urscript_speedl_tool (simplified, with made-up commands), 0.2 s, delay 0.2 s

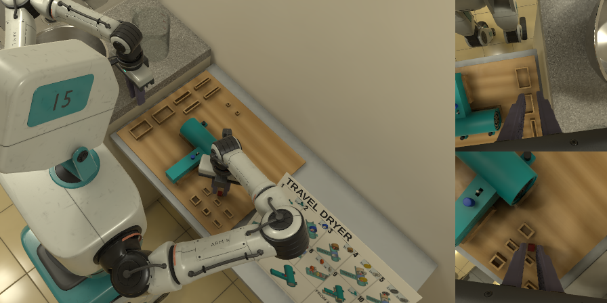R 71 1240 513, 0 100 0, 98 0 -22, 20. L -184 1122 754, 0 100 0, -68 -1 74, 23. Base. Camera 1279, 7 89 46, 100 -7 0

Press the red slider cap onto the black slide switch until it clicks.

right: speedl(in_tool([-0.002, 0.001, 0.023, 0.00, 0.00, 0.00]), a=5)
right: rq_move(215)
left: speedl(in_tool([0.000, 0.000, 0.000, 0.00, 0.00, 0.00]), a=5)
left: rq_move(211)
set_base([0.000, 0.000, 0.00])
